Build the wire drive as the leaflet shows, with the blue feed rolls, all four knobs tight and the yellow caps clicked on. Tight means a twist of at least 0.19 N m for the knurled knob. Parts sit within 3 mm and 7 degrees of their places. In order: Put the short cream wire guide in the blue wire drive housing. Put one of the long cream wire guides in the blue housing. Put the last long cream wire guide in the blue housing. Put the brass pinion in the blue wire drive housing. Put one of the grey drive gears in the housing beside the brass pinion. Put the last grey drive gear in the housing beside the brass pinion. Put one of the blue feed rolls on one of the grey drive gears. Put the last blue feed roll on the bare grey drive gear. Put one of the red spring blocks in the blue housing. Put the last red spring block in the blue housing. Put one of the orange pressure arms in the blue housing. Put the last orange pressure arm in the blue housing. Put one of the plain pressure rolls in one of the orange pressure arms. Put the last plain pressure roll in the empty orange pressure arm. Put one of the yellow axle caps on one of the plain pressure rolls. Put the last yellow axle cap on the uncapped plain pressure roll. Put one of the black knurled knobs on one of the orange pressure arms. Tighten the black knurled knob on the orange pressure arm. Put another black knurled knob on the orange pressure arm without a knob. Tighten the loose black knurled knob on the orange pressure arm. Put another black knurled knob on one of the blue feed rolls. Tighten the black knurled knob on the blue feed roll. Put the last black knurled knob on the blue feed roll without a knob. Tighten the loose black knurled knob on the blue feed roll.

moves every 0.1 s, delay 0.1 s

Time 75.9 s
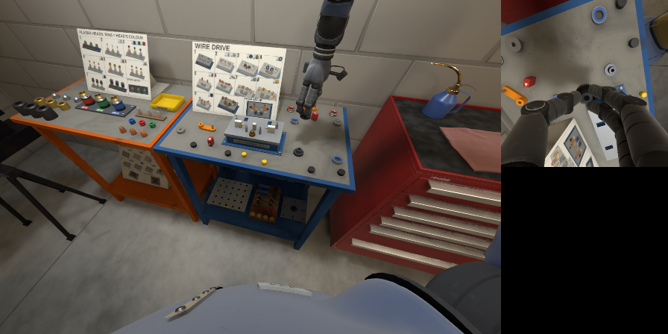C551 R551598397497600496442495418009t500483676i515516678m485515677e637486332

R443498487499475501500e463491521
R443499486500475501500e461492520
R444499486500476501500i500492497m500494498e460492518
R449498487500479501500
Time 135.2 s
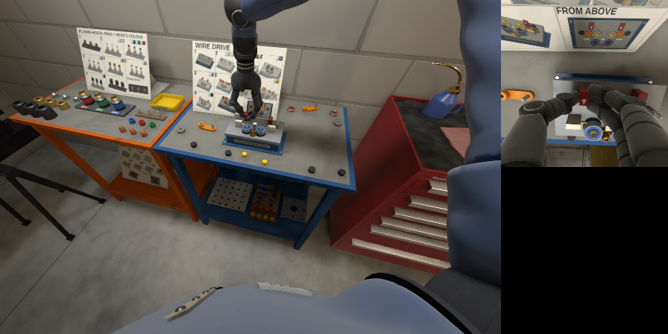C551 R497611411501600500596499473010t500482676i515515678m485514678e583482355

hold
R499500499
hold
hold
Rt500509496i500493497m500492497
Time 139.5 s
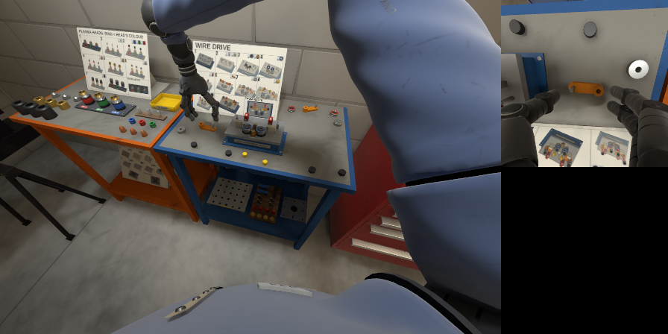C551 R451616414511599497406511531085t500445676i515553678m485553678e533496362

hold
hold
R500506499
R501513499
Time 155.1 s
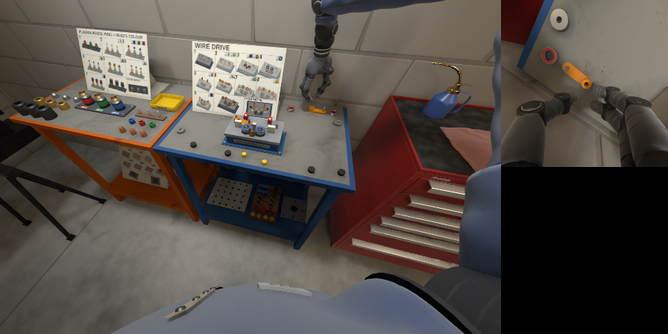C551 R576613450510599503405510472021t500478676i515523678m485521678e615499353

Rt500475500i500524500m500526500
Rt500475500i500525500m500526500
hold
hold
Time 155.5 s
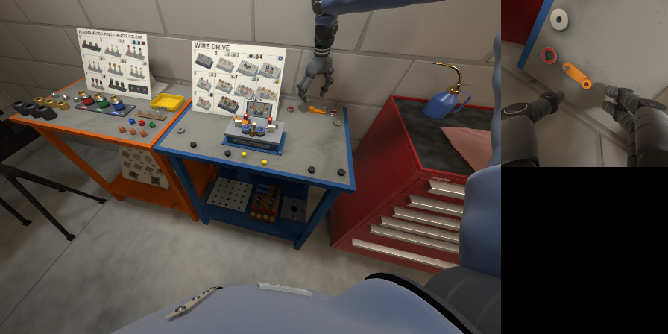C551 R576613450510599503405510472074t500450677i515547678m485547679e615499353

hold
hold
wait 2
R502499496500508500500t500501500i500499500m500499500
R506499494500517500500t500505500i500496500m500496500
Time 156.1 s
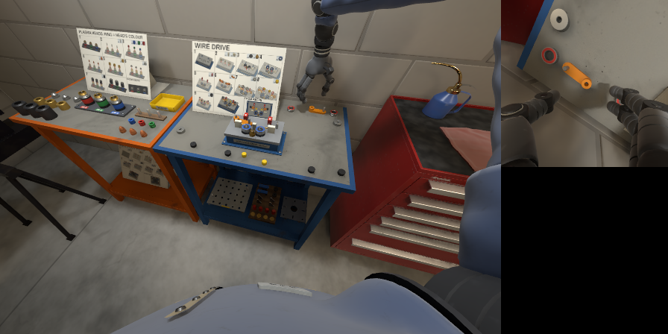C551 R576613450510599503405510472085t500445677i515553678m485553678e615499353

R513499491500529500500t500503500i500498500m500498500e505508501
R518498490500537500500t500506500i500495500m500496500
R515498490500533499500t500499500i500499500m500500499
R509500493500522499500t500499500m500500499e501504501
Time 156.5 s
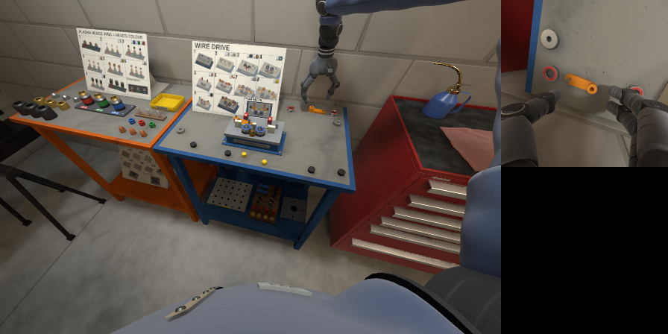C551 R581613447510599499401510510079t500449677i515550678m485550678e619502352

R503504496500511500500i500501500m500501500e495498502
R499506498e493498503
R498504499i500501500e495503504
hold
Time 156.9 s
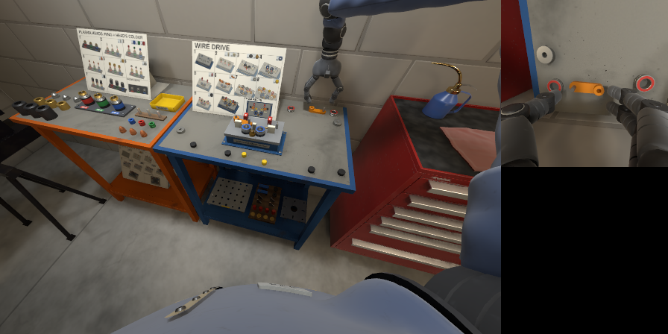C551 R583616446510599497405510531079t500448677i515550678m485551678e619501351

R500499499500500500500
hold
R499500499
R499505499
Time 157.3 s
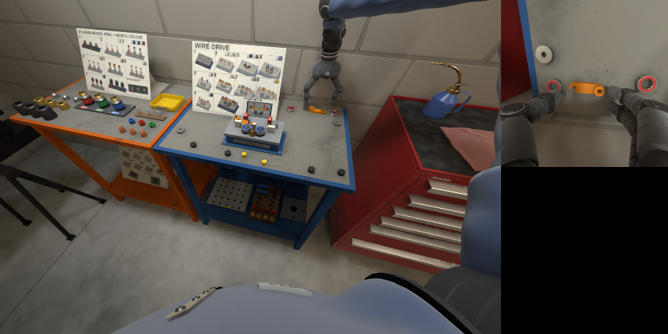C551 R584616446510599497405510531079t500448677i515550678m485551678e619501352

R499512499
R499518500
R500520500
R500515498
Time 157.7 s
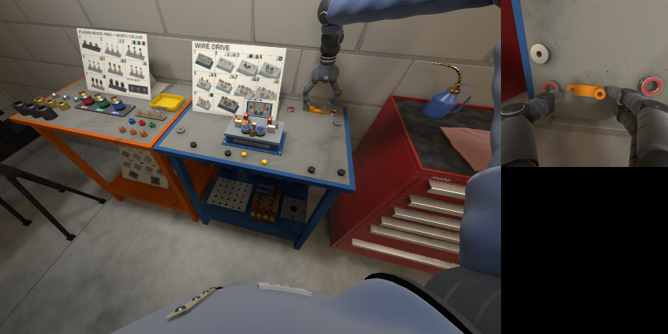C551 R584620446510599497405510531079t500448677i515550678m485551678e619504353

R499508497
R499502498
R499500498
hold
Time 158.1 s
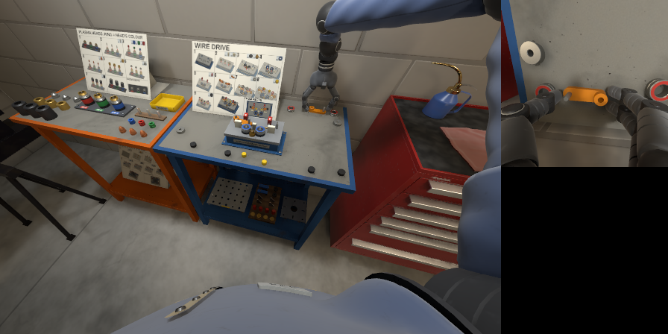C551 R584626446510599497405510530079t500448677i515550678m485551678e620507353

hold
R500499499t500504500i500496500m500496500
Rt500505500i500495500m500495500
Rt500505500i500495500m500495500
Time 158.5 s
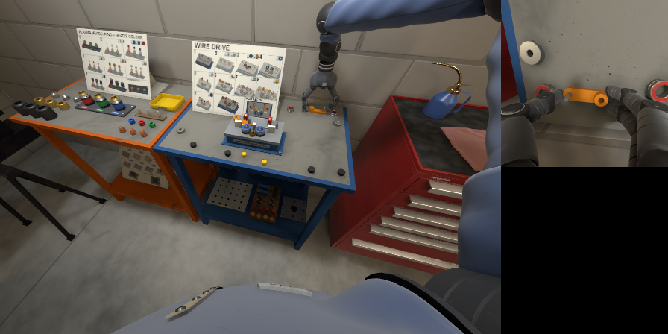C551 R584627446510599497405510531076t500450677i515549678m485549678e620507353

Rt500505500i500495500m500495500
Rt500505500i500495500m500495500
Rt500505500i500495500m500495500
Rt500502500i500498500m500498500
Rt500508499i500495499m500494499
Rt500514497i500490498m500490498
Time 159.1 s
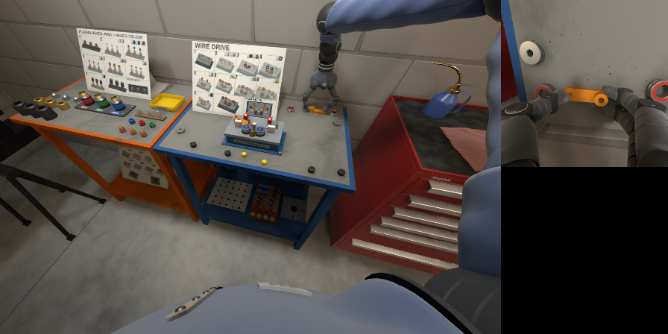C551 R584627446510599497405510531066t500455677i515543678m485544678e620507353

Rt500516497i500489498m500488498
Rt500516497i500487498m500487498
hold
R499495499
R499492499
R499487499
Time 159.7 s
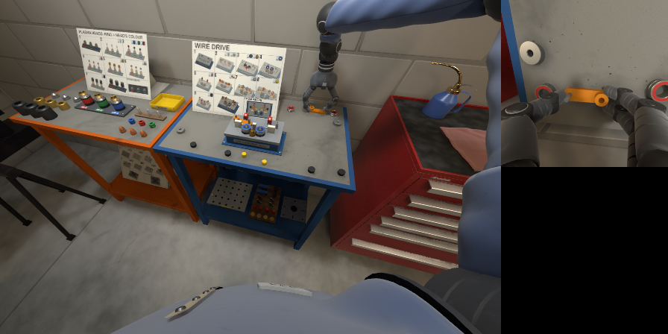C551 R584627446510599497405510531063t500457676i515542678m485543678e620507353

R499482498e495492500
R499476498
R499474498
R499479499
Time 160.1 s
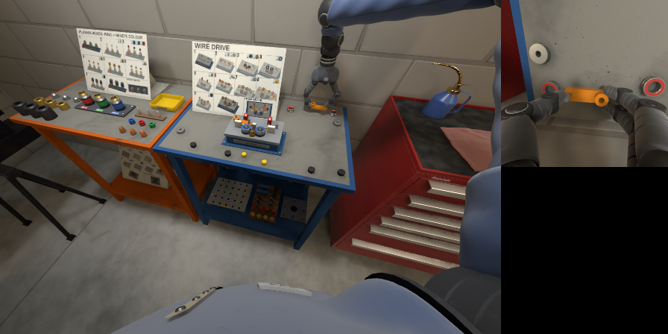C551 R584620445510599497405510531063t500457676i515542678m485543678e619503352

R499486500
R499493499
hold
hold
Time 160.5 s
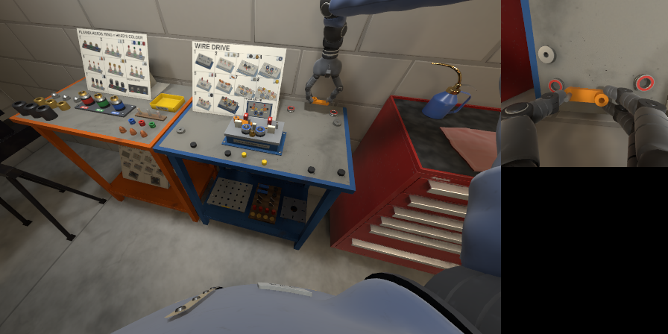C551 R584614446510599497405510531063t500457676i515542678m485543678e619501351

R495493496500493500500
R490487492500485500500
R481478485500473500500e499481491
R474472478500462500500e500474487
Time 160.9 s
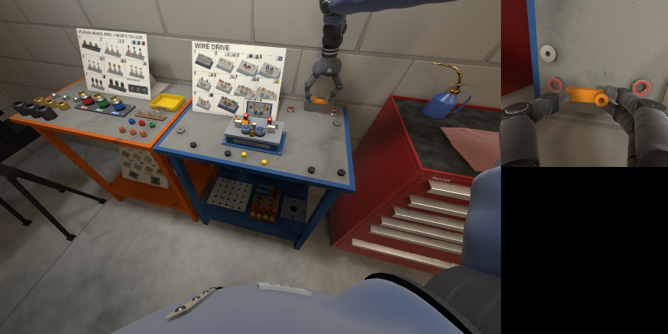C551 R582612444510599498403510521063t500457676i515542678m485543678e619499350

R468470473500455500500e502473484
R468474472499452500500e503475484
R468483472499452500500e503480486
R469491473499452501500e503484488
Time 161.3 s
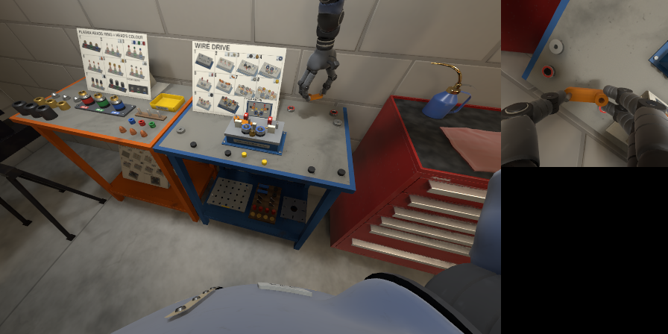C551 R570601435510599505409511460063t500457676i515542678m485543678e621486343

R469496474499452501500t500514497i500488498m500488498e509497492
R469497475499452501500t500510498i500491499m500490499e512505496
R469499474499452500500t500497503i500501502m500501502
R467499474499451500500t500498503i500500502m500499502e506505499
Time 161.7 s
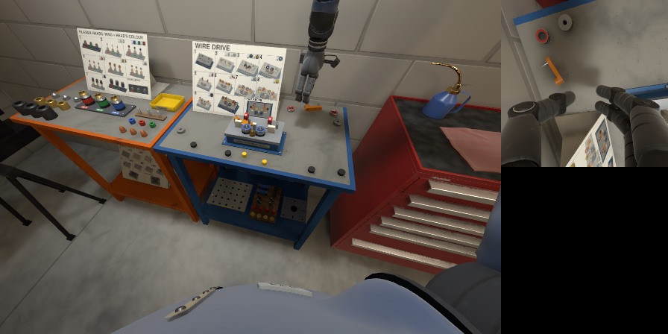C551 R557599424505599509457510410031t500474673i515528676m485529676e624482338

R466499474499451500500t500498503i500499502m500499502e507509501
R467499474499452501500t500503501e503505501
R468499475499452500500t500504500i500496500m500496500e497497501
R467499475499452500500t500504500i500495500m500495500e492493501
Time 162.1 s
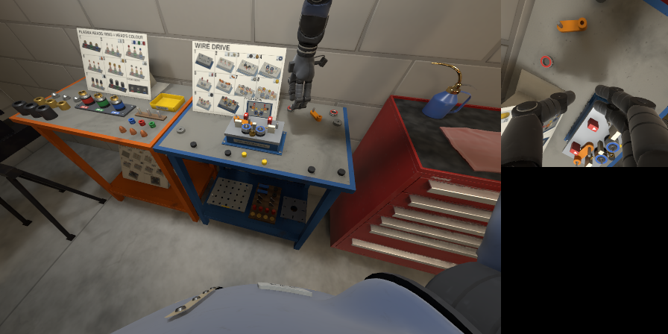C551 R545599415499600509519509402033t500472676i515528678m485528678e625482338

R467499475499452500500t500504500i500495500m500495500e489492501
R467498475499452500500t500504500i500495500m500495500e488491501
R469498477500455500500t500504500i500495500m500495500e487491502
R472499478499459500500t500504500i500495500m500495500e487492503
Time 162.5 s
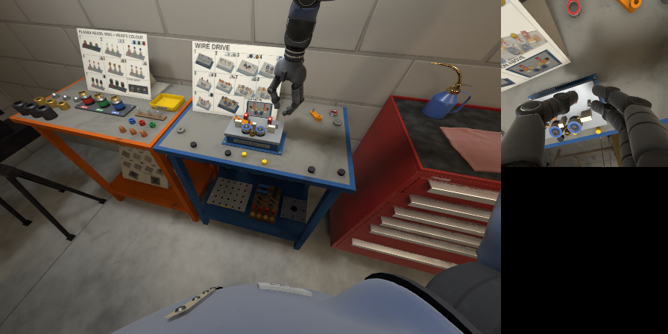C551 R532599405495600506578508438022t500477676i515522678m485523678e619477338

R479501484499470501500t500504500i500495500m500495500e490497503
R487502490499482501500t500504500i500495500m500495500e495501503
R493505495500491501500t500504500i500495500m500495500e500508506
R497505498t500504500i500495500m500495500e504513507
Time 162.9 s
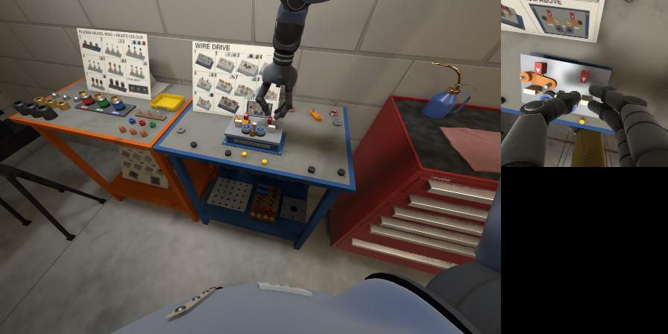C551 R521600397492600502599508487011t500483676i515516678m485516678e614474339

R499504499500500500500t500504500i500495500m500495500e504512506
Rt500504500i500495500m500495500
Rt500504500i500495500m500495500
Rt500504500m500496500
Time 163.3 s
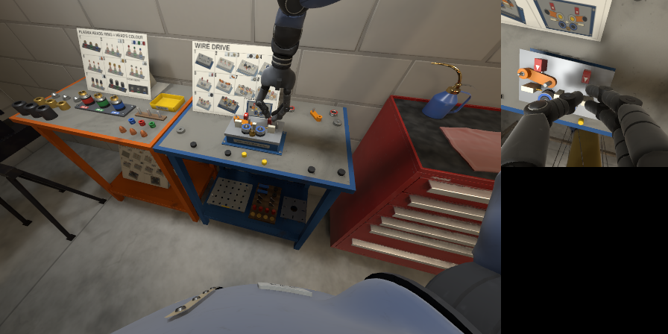C551 R520602397492600502599508490001t500487676i515511678m485511678e615478341

R500498499500501500500t500499500i500501500m500501500
R505498503500504500500t500488501i500512501m500512501
R513499509500508500500t500472502i500524502m500529502
R526499517500515500500t500460500i500540500m500534501
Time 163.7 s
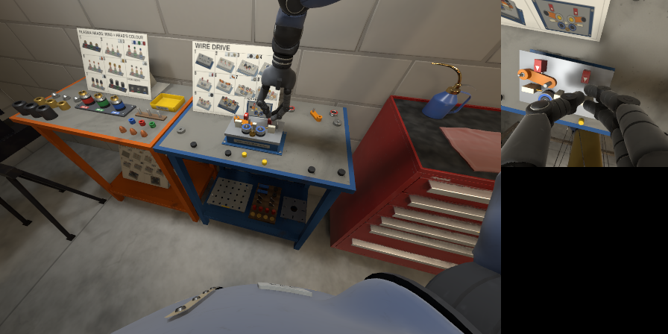C551 R521602397492600502599508489000t500489676i515508678m485508678e616478340

R538499525500523501500t500467499i500531499m500534499e528521497
R549499530500528501500i500524498m500523498e536530497
R556500531500530500500e534526494
R556499533501531500500e526518493
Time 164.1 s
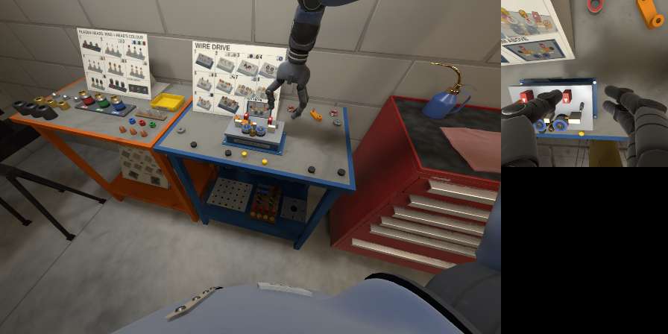C551 R537602407492600504590509458078t500448677i515547679m485548679e627485339

R554500534501532500500e520514494
R553499534501532500500
R553501533501531499500i500501500
R549509531501528499500
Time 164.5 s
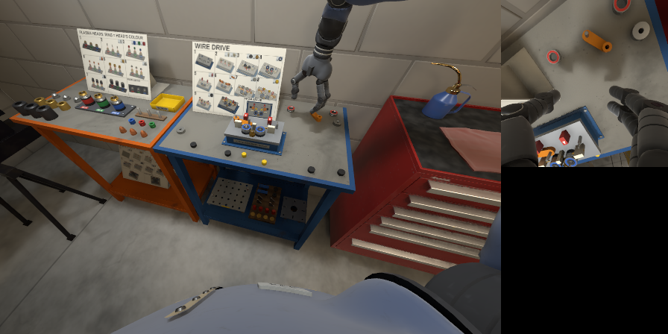C551 R560603422493599507562510422085t500445677i515553678m485554678e637492335

R543518528501524499500
R530525520501518499500e504520507
R517527512501511499500e501516507
R506521504501505499500
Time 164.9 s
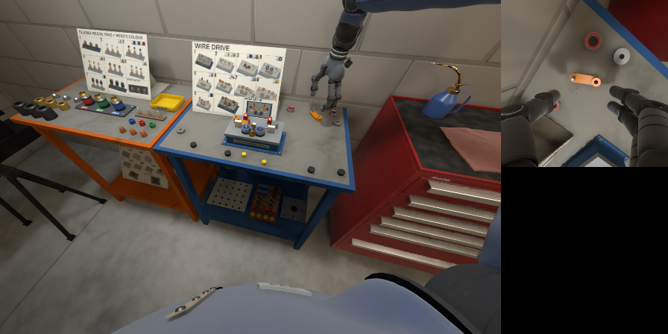C551 R579610434496600509531510406085t500445676i515553678m485554678e640499336

R501512500
hold
hold
R499498499
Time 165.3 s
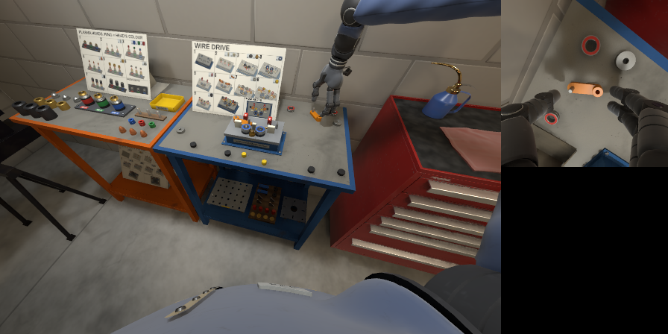C551 R581617435497599509527510404085t500445676i515553678m485554678e641502337

R499499499
hold
hold
R499505499
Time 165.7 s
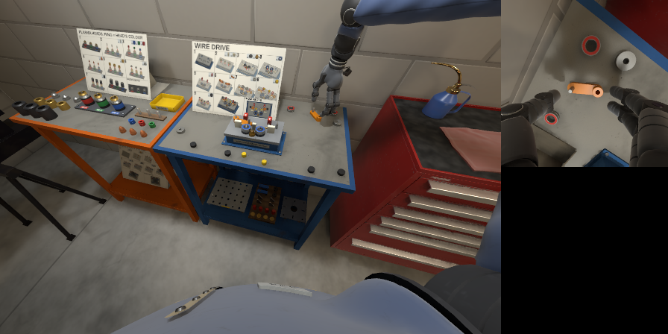C551 R581617435497599510527510404085t500445676i515553678m485554678e641502337

R498512500
R498518501500501500500e502519507
R497519501e505526507
R498516500
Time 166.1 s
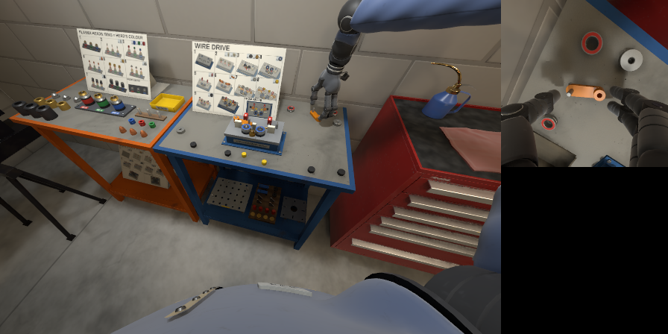C551 R580623436497599510527510404085t500445676i515553678m485554678e641506339

R499509499
R499502499501500500500
hold
hold
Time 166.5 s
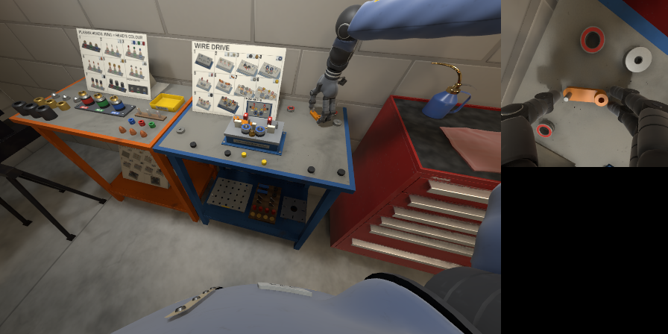C551 R580627436497599510527511404085t500445676i515553678m485554678e642511340

Rt500505500i500495500m500495500
hold
Rt500505500i500495500m500495500
Rt500505500i500495500m500495500
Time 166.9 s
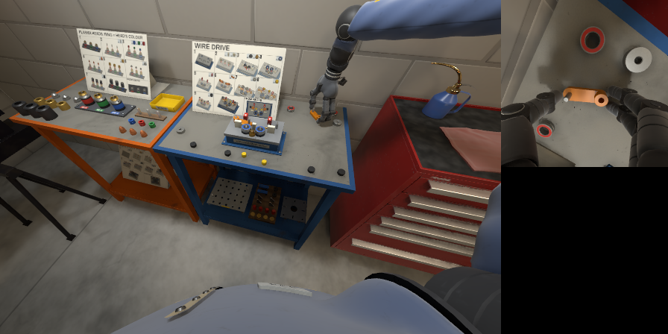C551 R580627436497599510527511404078t500449677i515549678m485550678e642511340

Rt500505500i500495500m500495500
Rt500505500i500495500m500495500
Rt500505500i500495500m500495500
Rt500501500i500495500m500495500
Rt500502500i500498500m500498500
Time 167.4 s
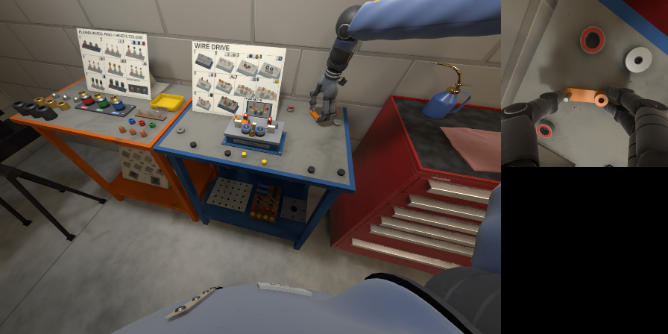C551 R580627436497599510527511404067t500455677i515544678m485544678e642511340

Rt500508498i500495499m500495499
Rt500515498i500491499m500491499
Rt500516497i500489498m500489498
Rt500516497i500488498m500488498
R499497499i500487498m500487498
R499494499
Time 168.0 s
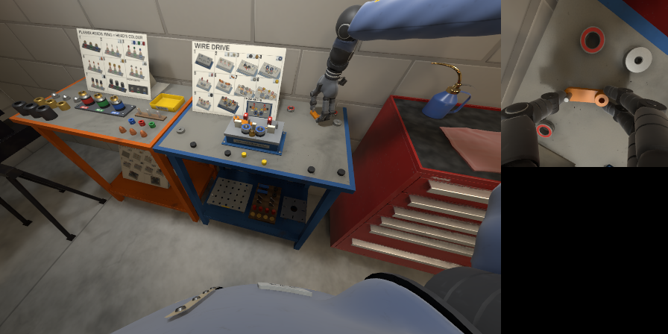C551 R580627436497599510527511404064t500457676i515543678m485544678e642511340

R499489498
R499484498
R498478498
R497473498
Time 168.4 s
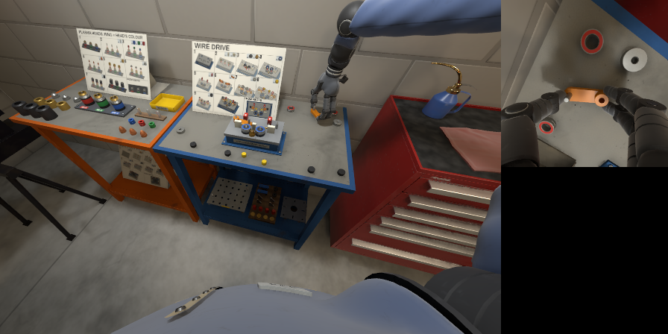C551 R580624435497599510527511404063t500457676i515542678m485543678e642509339

R497474499
R498481500
R499489500
R500495500
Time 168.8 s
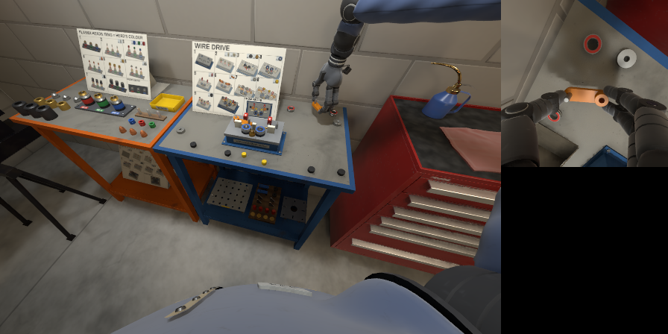C551 R580614436497599510527511404063t500457676i515542678m485543678e642505338

hold
hold
hold
R493492494500497500500
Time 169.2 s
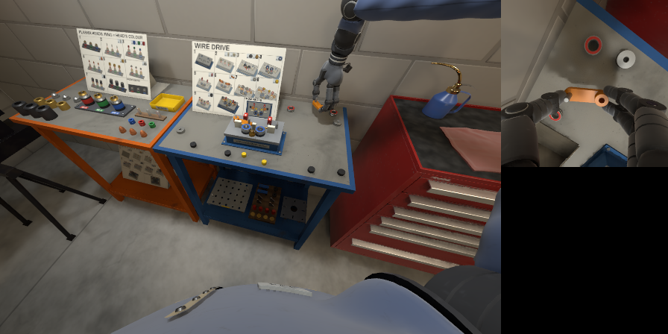C551 R580614436497599510527511404063t500457676i515542678m485543678e642505338

R485486489500492500500
R471477481500484500500e493485499
R458471473499477499500
R447470467499472499500
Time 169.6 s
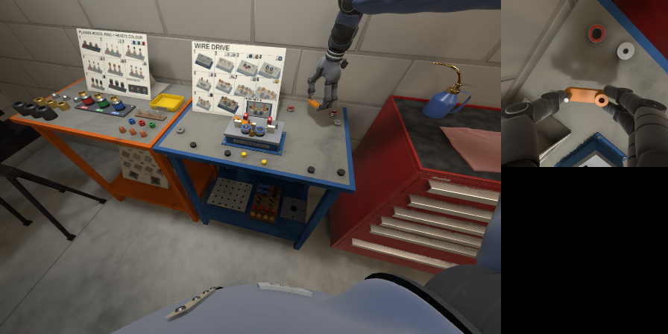C551 R571607430495599510542511410063t500457676i515542678m485543678e641502337

R442476463499469500500
R442488462499468500500e483487505
R442498462498468500500e479489509
R442501463498469500500e476491512
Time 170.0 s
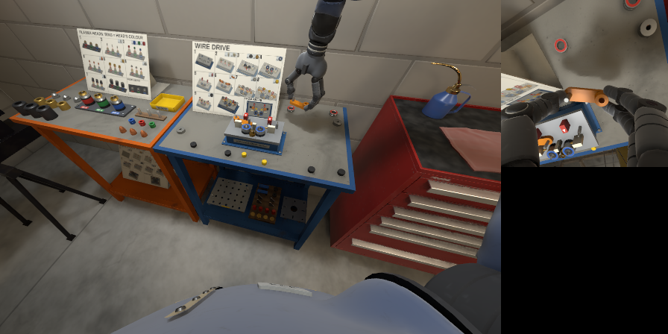C551 R548600415493600506577509437063t500457676i515542678m485543678e635493338

R443500465498469500500e474492514
R449499467499471500500e476493512
R458499470499475500500e479494509
R471500478499482501500e485497507
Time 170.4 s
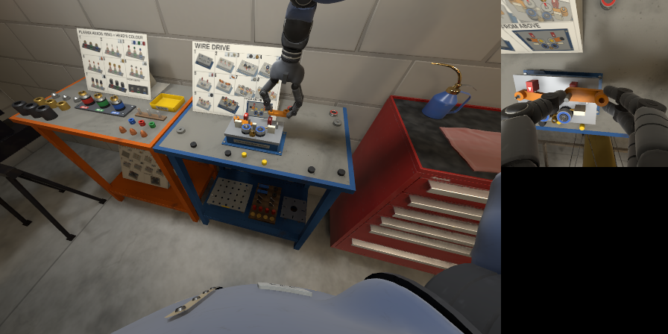C551 R526600401493600502597508475063t500457676i515542678m485543678e624488342

R481501487499489501500
R491504494
R497507497
hold
